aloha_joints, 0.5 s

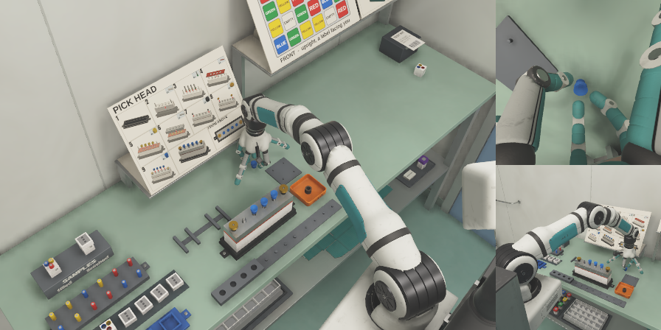R joints 23 70 53 0 57 -15, 708 -277 42, -1 0 -100, 99 -13 -1, 33, tips 0 -24 147, 113 -37 129, 14 20 146, -14 20 147, -113 -37 129. Torso joints 791. Camera -5 597 1409, 41 -48 -78, -76 -65 0
[0.403, 1.216, 0.933, -0.005, 0.996, -0.269, 0.21, 0.000, -0.024, 0.147, 0.113, -0.037, 0.129, 0.014, 0.020, 0.146, -0.014, 0.020, 0.147, -0.113, -0.037, 0.129, 0.791]

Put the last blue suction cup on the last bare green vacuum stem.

[0.405, 1.242, 0.897, 0.003, 1.005, -0.269, 0.21, 0.000, -0.024, 0.147, 0.113, -0.037, 0.129, 0.015, 0.020, 0.146, -0.014, 0.019, 0.147, -0.112, -0.036, 0.130, 0.791]
